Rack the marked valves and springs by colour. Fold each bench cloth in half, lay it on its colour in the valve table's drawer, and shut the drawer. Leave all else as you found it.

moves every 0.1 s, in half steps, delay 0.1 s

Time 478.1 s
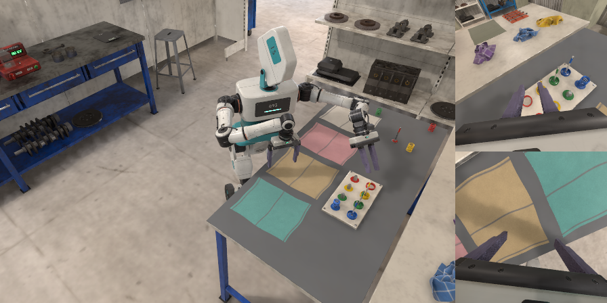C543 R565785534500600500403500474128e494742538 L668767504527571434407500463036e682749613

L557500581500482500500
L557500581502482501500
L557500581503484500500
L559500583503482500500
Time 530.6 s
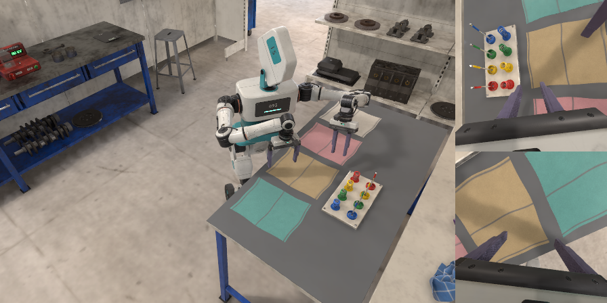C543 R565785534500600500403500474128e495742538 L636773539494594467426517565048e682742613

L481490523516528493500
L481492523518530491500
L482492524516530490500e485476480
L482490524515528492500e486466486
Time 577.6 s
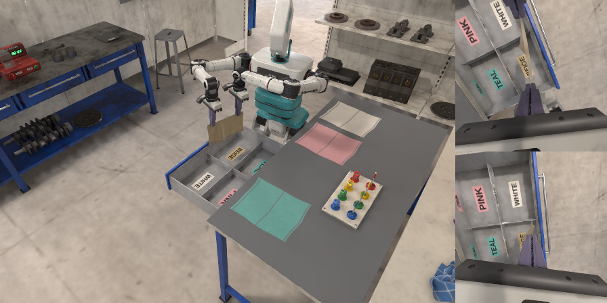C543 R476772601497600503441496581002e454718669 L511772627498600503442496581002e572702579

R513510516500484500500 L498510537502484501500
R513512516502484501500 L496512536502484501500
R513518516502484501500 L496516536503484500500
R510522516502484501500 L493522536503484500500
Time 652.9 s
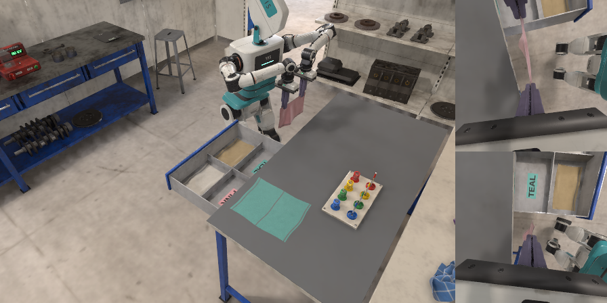C543 R576762628501600501428500570002e507712613 L607763660500600500429500570002e651690719

L502500501 B434501487
B438500488
B442500488
B447501489
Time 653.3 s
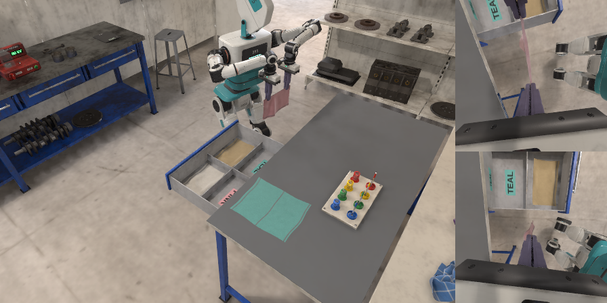C543 R553762653501600500432500573002e480712644 L585762683500600500432500573002e630690743

B453501491
B460500492
B467500493
B475500495
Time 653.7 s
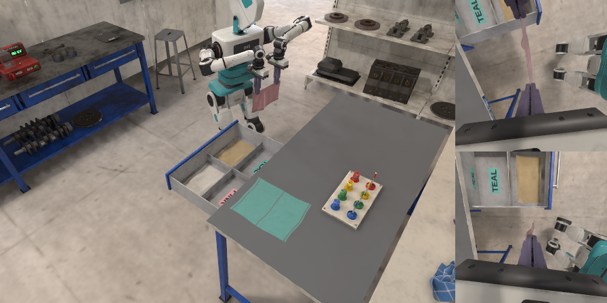C543 R540762668501600500434500575002e467712661 L573762697500600500434500575002e620690756

B483500497
B491500498
B497500497
B500500493
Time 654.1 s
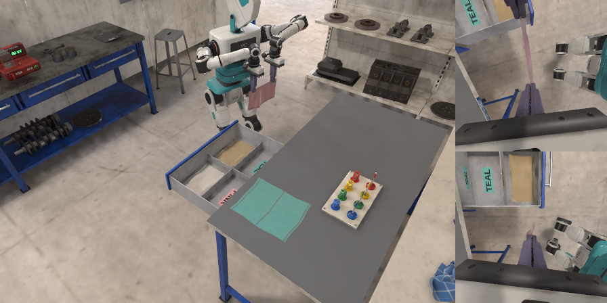C543 R537762672501600500434500575002e464712665 L570762701500600500435500576002e617690759

B501500485
B501500476
Re499492502 B502500468
R498500499 L498500499 B502500461
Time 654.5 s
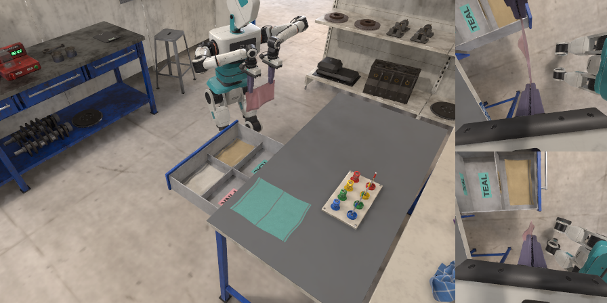C543 R530762669500600500439500580002e456712668 L565762696500600500440500580002e616690751

B502500455
R497500500 B503500448
B503500442
R498500499 B503500436
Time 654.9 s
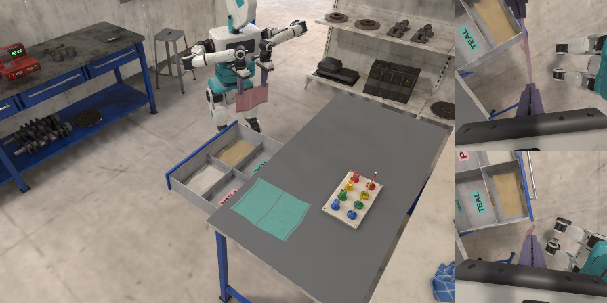C543 R512762666501600500453500588002e439712676 L551763686500600500453500588002e609690733

B504499431
B504499427
L498500499 B504500425
B504500422
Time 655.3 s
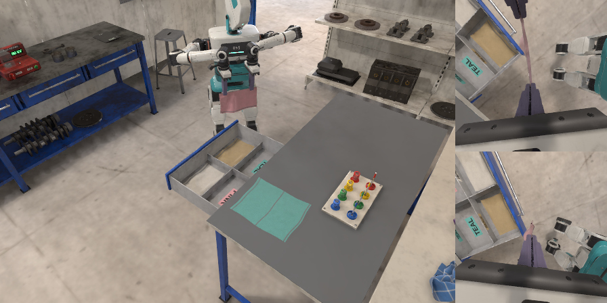C543 R490762666501600500471500596002e423712688 L532763678500600500471500596002e600690715

B505500420
B505500419
B504500419
B504499419
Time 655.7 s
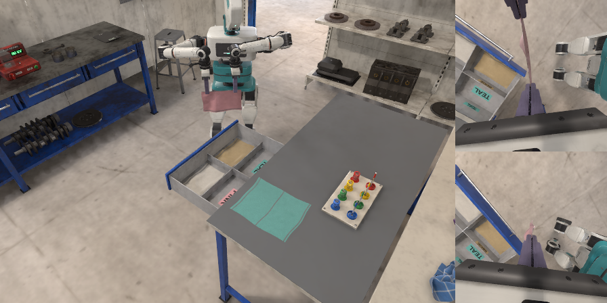C543 R459762673501600500498500600002e399712716 L502763673501600500499500600002e576690688

B505499421
B505500423
B504500426
B503500430
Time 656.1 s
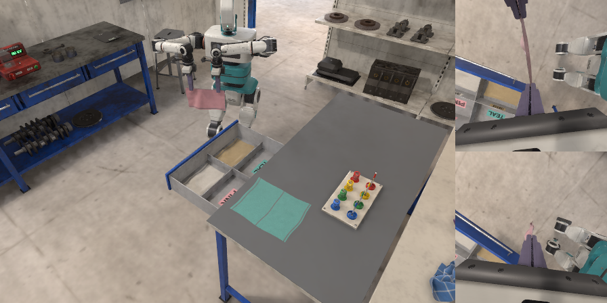C543 R435762686501600500522500598002e386712742 L477763676501600500523500597002e552690672

B503500435
B504500440
B503500446
B503500452
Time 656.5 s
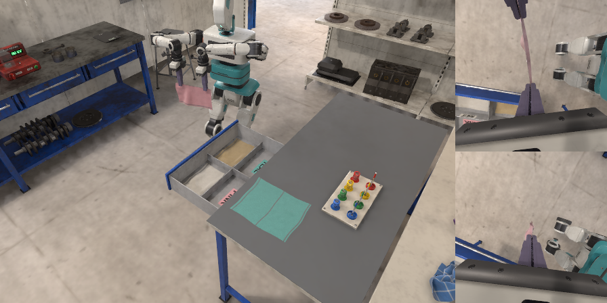C543 R418762700501600500540500592002e381712764 L458763682500600500540500591002e531690665

L503500500 B502500459
B502500466
B502499473
R500500500 B501500481
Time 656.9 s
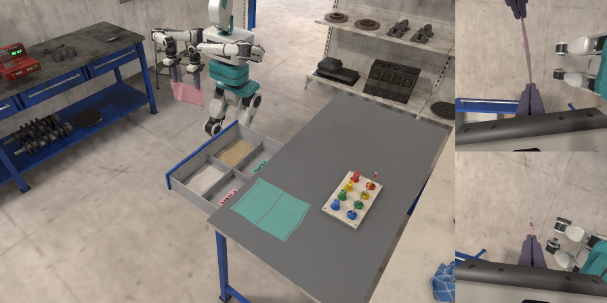C543 R410762709501600499550500587002e380712777 L448762687500600500550500587002e519690662

B500500490
R501498498 L504500498 B501500497
B506500500
R498500499502500501500 B513500501
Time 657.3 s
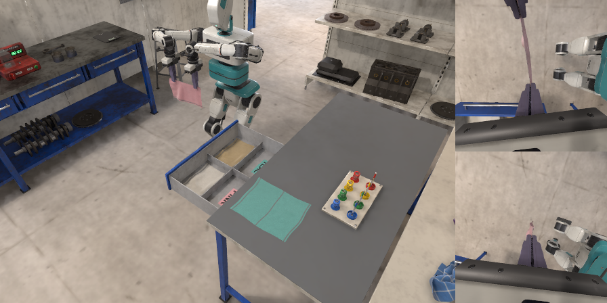C543 R409762710501600499551500586002e380711778 L446762687500600500552500586002e516690661

B521500500
R498502499 B529500500
B536500500
B542500501
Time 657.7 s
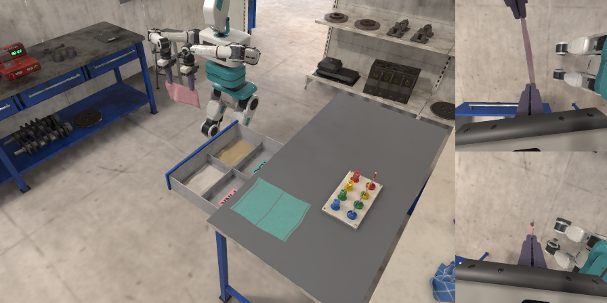C543 R401762701500600500551500586002e372711768 L438762678500600500552500586002e508690651

B548500501
L500500500 B553500501
B558500501
B562500501
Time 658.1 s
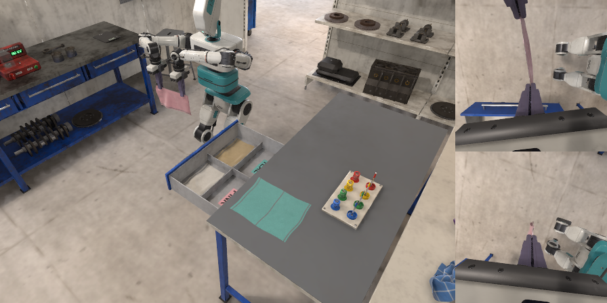C543 R386762683500600500551500586002e357711750 L423762661500600500551500586002e494690634

B565500501
B568500501
B569500501
B570500501
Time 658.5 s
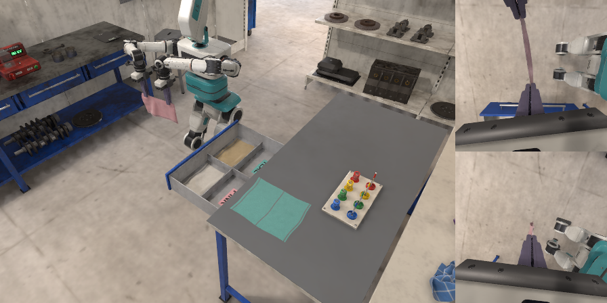C543 R369762663500600500551500586002e342711733 L407762641500600500551500586002e479690617

B570500501
B569500501
B567500501
B564500501
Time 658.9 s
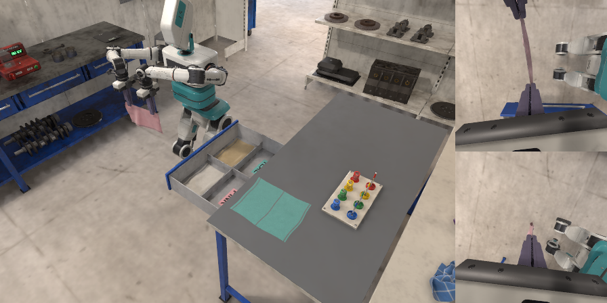C543 R347762636500600500550500586002e317711703 L384762614500600500551500586002e455690588

B560500501
B556500501
B551500501
B546500501
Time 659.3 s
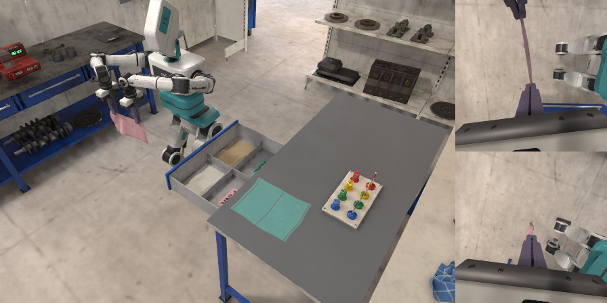C543 R331762616500600500550500587002e301711684 L368763594500600500550500586002e439690569

B540500501
B533500501
B525500500
B518500500
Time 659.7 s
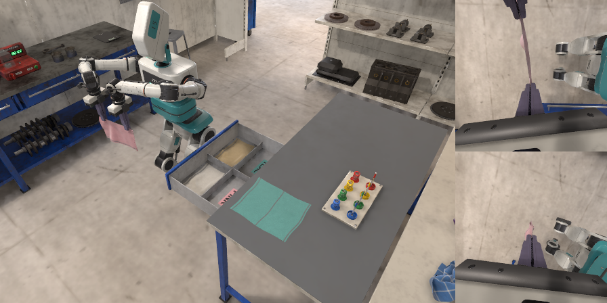C543 R322762605500600500550500587002e293711674 L359763584500600500550500586002e431690559

B511500500
hold
hold
hold
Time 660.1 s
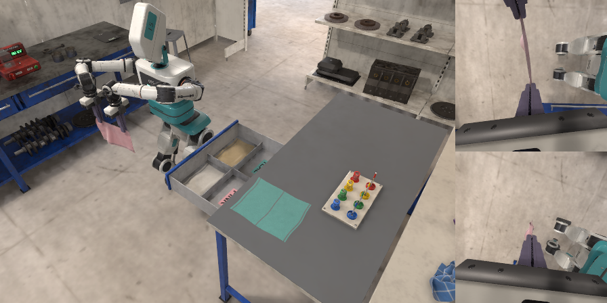C543 R319762603500600500550500587002e289711670 L357763581500600500550500586002e427690555

hold
hold
R500500500 L500500500
hold
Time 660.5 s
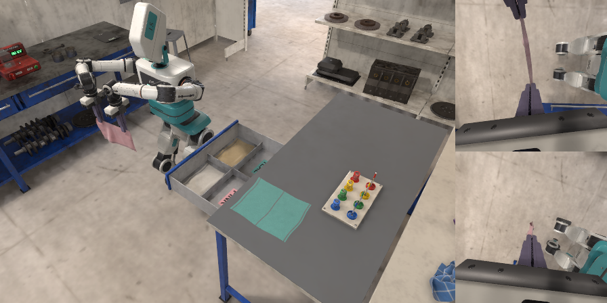C543 R319762603500600500550500587002e289711670 L357762581500600500550500586002e427690555

hold
hold
hold
hold
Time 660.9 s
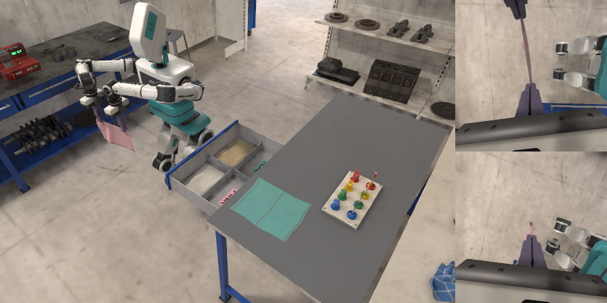C543 R319762603500600500550500587002e289711670 L357762581500600500550500586002e427690555

hold
hold
hold
B500500503
B501500509
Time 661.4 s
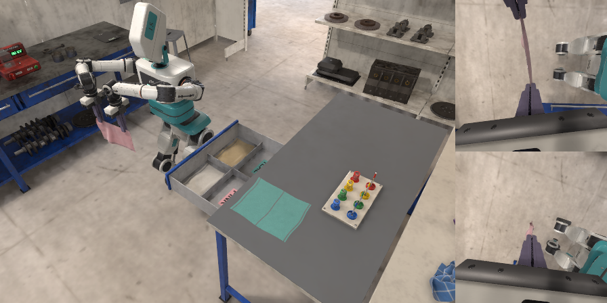C543 R319762603500600500550500587002e289711670 L357762581500600500550500586002e427690555

B502500517
B504500525
R501500498 L501500498 B505500532
B506500539
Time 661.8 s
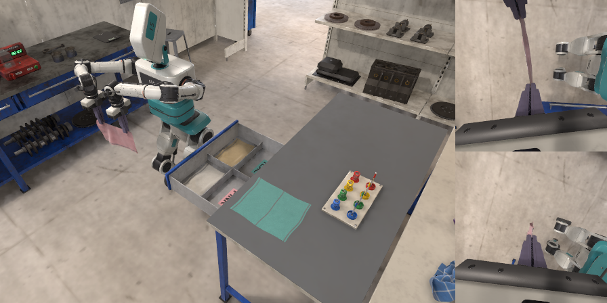C543 R322762598500600500546500589002e289711663 L361762578500600500546500589002e432690555

B506500545
B507501552
B509501558
R501500498 B510500563
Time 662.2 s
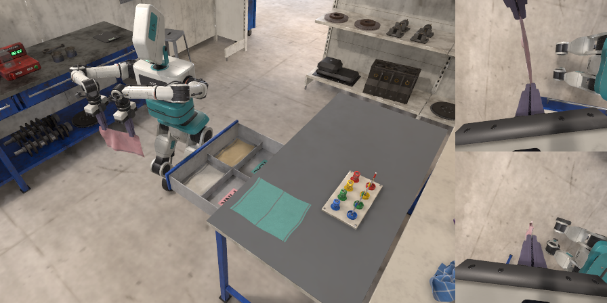C543 R331762583500600500533500594002e289711643 L372762569500600500534500594002e446690556

L501500498 B510500567
R500500500 B510501571
B511501575
B511501578
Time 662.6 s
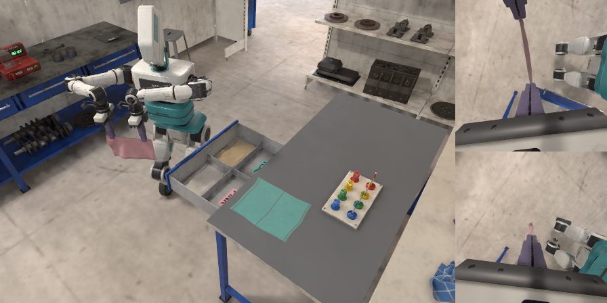C543 R348762564500600500513500599002e295711614 L391762558500600500514500599002e466690561

B512501580
L502500501 B512501581
B512501581
B512501581
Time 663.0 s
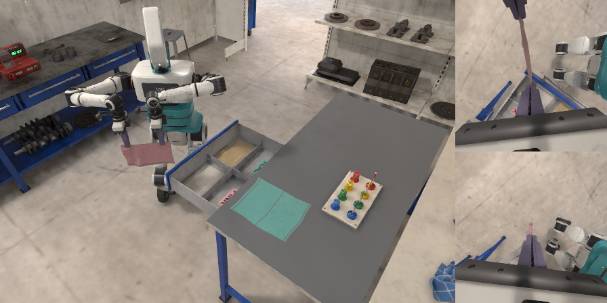C543 R372762546500600500488500599002e309711582 L416762551500600500489500599002e488690573

B512501581
B511501580
B511501577
B511500574
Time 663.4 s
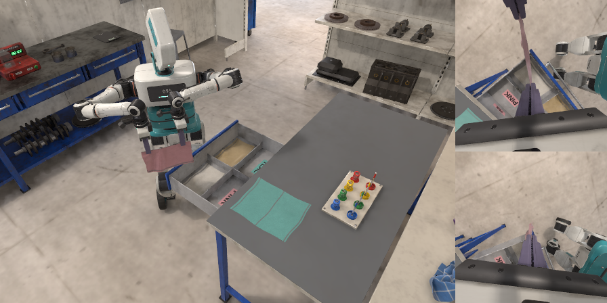C543 R401762535500600501464499593002e330711554 L442762551500600500465500593002e506690589

B511500571
B510501566
L500500500 B509501561
B508500556
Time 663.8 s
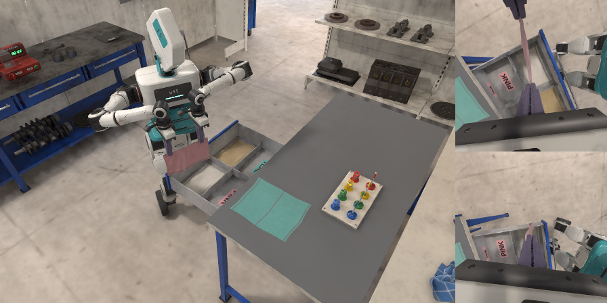C543 R428762531500600500444500583002e355711534 L464762555500600500445500583002e518690607

B507500551
B506500544
B506500537
B505500530
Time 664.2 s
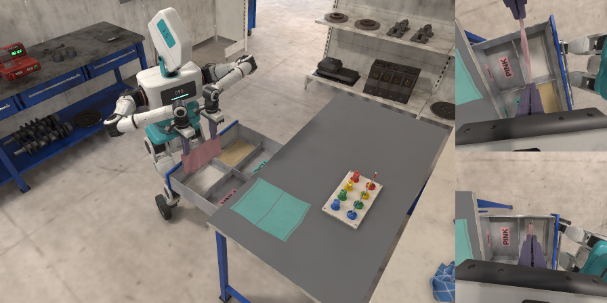C543 R449762533500600500431500572002e378711522 L481762563500600500431500573002e525690624

R498500499 L498500499 B503501523
B502500515
R497500500 L497500500 B501500507
hold
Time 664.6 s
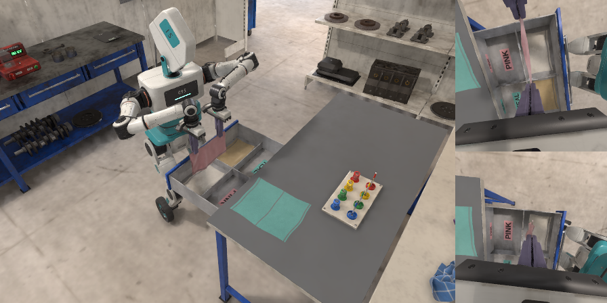C543 R456762534500600500427500568002e384711520 L486762566500600500427500568002e527690629

R498500499
hold
hold
hold
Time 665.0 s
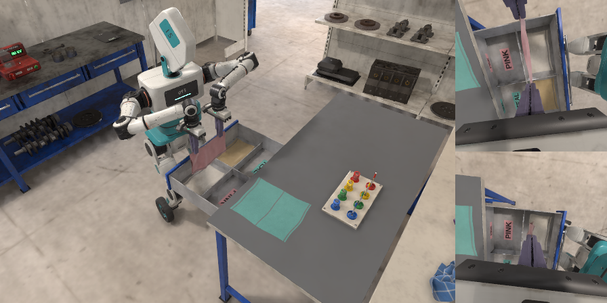C543 R456762534500600500427500568002e384711520 L486763566500600500427500568002e527690629

hold
hold
hold
hold
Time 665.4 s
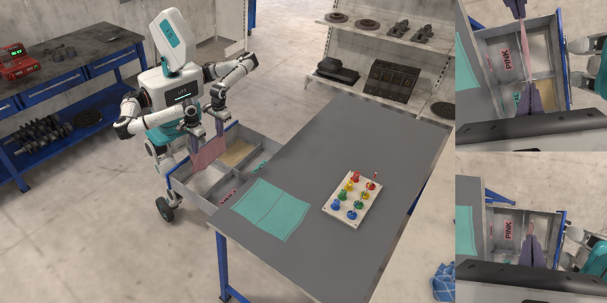C543 R456762534500600500427500568002e384711520 L486763566500600500427500568002e527690629

R505502494 L505502494
R514504486498500499500 L513502487498500499500
R522506477495498496500 L522504479497498495500
R528506469495498493500 L529506472495498493500
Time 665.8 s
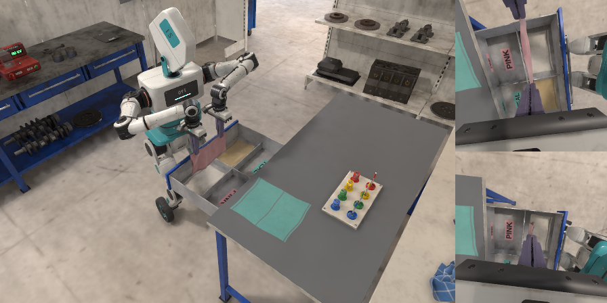C543 R458763532501600499426501568002e386712520 L488763564501600499427501568002e527691628

R536510463495498493500 L537506465494498495500
R544512456492498494500 L545506459494498495500
R550512453492498494500 L550508456494498492500e495504491
R549512450494498492500 L550512456492498491500e493504489
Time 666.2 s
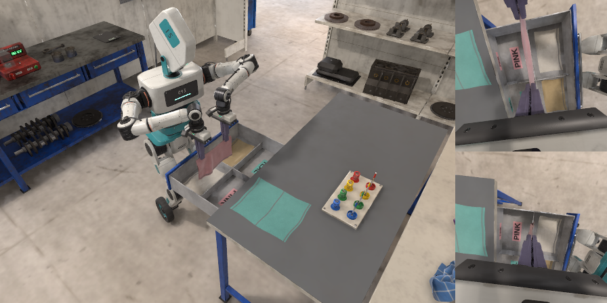C543 R466765524505600496426506567002e389713520 L495764557504600496426506567002e526693626

R549512447492498491500 L548512454492498491500e495508488
R549510447491498490500 L547512456492498491500e494510485
R548510449491498492500 L547510456492496491500e493510484
R547512453491498492500 L546512457494496492500e493512484
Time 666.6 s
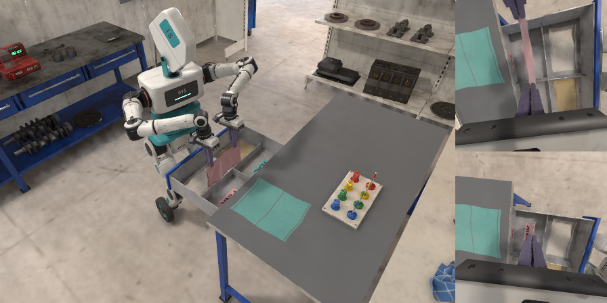C543 R478767512511599491425514565002e398714522 L507767546511599490426515565002e525695622

R542522459492498491500 L542524462494498492500
R534532466492500491500 L532536467492500491500
R522542477492500491500 L519544477493500489500
R514548486491500492500 L513548485492500491500
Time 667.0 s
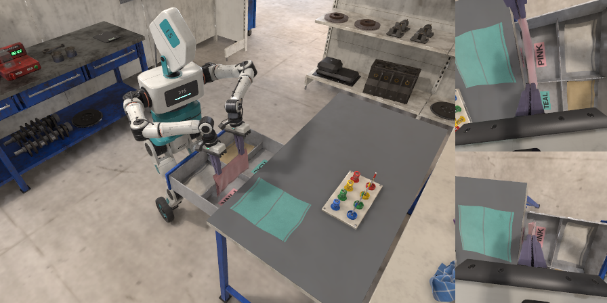C543 R487773504517598486426522563002e401718523 L515773538517597485426522563002e524700619

R508548494494500492500 L508550491494500492500
R505548497495500493500 L508546494495500493500
R505546494495500493500 L507546495494500495500e503512497
R505546494495500493500 L507546495494500495500e501508498
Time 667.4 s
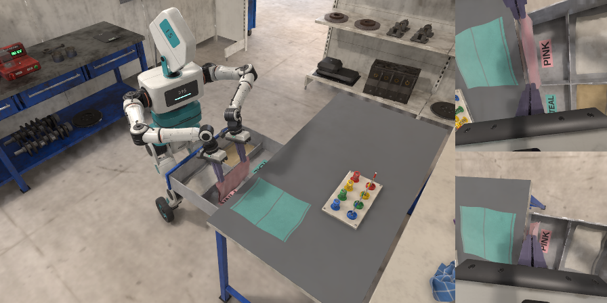C543 R488784502522596481427529562002e399724521 L517784536523596482427529562002e525703618

R505544494495500493500 L508542496495500493500e501514496
R508540494497500495500 L508540496497500495500e501518493
R508536494497500497500 L509536495497500497500
R508532494497500497500 L509532495497500497500
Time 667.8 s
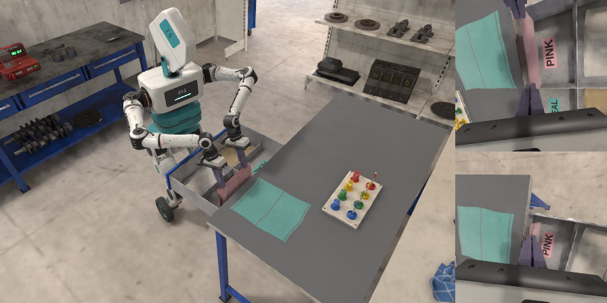C543 R490792501526594479428533561002e397728521 L518792535526594478428534561002e525706617

R506528492497500497500 L509530495
R508524491 L508526494500500497500
R508524494498500499500 L508524494500500497500
R509526495 L508524494
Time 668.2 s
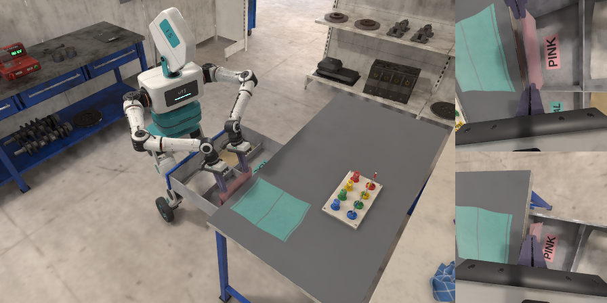C543 R492799499527593477428536560002e399732522 L520800533527593477429536561002e525711615

R508524494498500499500 L508526494498500499500
R508524494 L506526492
R505524494498500499500 L505522494498500499500
R504520495 L504518495498500499500
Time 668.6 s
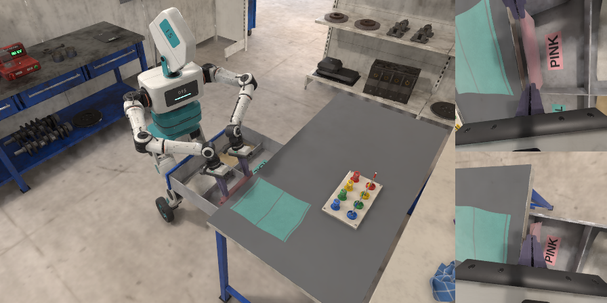C543 R494805498528593477429536560002e401734523 L522805531528593477429537560002e524715614

R501510498498500499500 L503510497
R500502500
R500500500
hold
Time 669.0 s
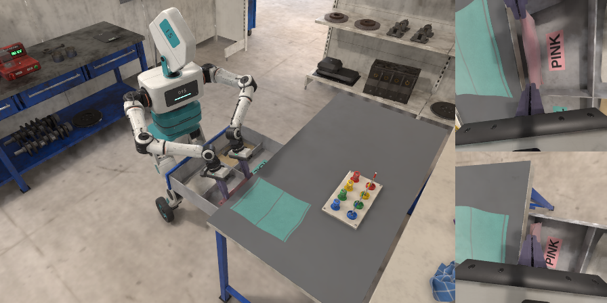C543 R494807498529593476429537559002e401735523 L522807531529593476430537560002e524715613

hold
hold
L500498500
L501498498
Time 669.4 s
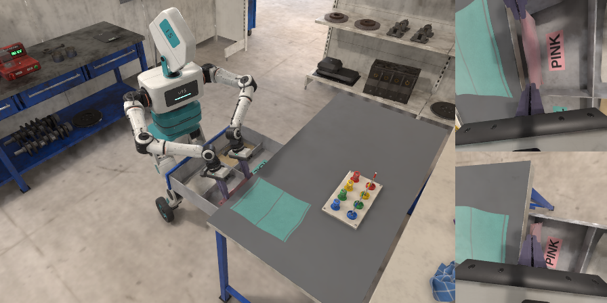C543 R494807498529593476429537559002e401735523 L522807531529593476430537560002e524715613

hold
hold
hold
hold
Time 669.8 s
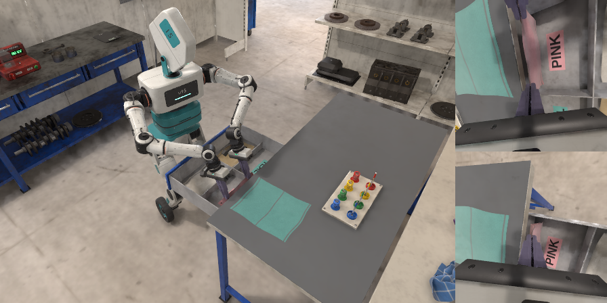C543 R494807498529593476429537559002e401735523 L522807531529593476430537560002e524715613

hold
hold
hold
R500494500 L499494502
R500486497 L499486502
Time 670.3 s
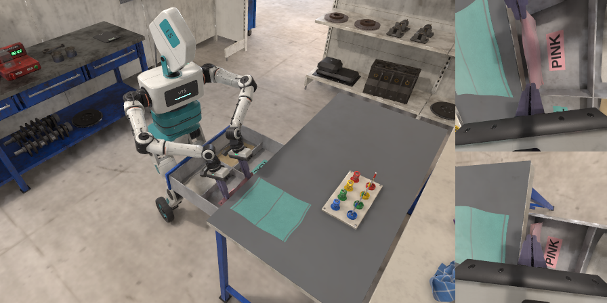C543 R494807498529593476429537559002e401735523 L522806531529593476430537560002e524715613

R500482497 L500484500e497484500
R500486500 L499488502
R500492500 L499494502
L500498500
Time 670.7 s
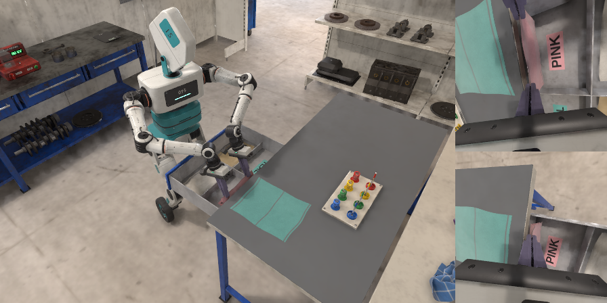C543 R494804498529593476429537559002e401733522 L522804531529593476430537560002e524713614

hold
hold
hold
hold
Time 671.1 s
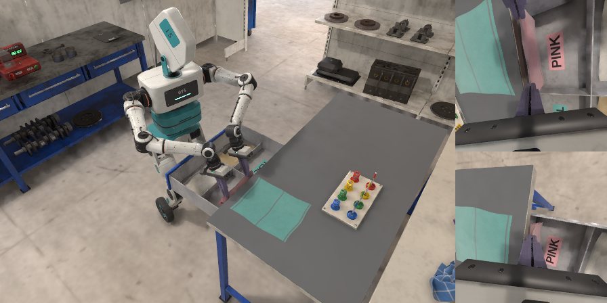C543 R494804498529593476429537559002e401733522 L522804531529593476430537560002e524713614

hold
hold
hold
R497506503 L497506503
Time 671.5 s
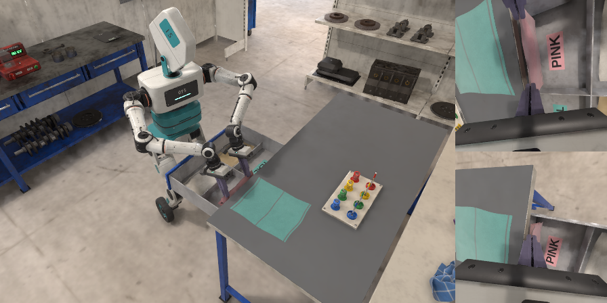C543 R494804498529593476429537559002e401733522 L522804531529593476430537560002e524713614

R495510506 L495512506
R491514508 L494516508
R488516508 L491516508
R488518508 L490518509
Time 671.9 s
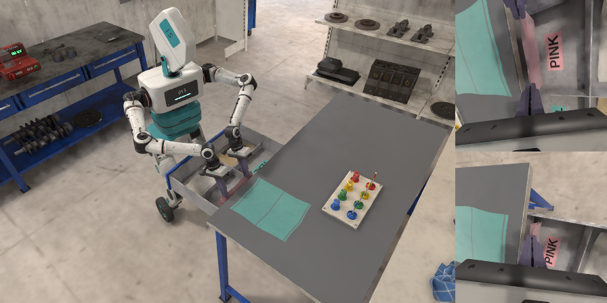C543 R492807499529593476429537559002e399735522 L520807532529593476430537560002e524714614

R488518508 L488518511
R488518511 L488518511
R487518513 L488518511
R485516511 L487516513
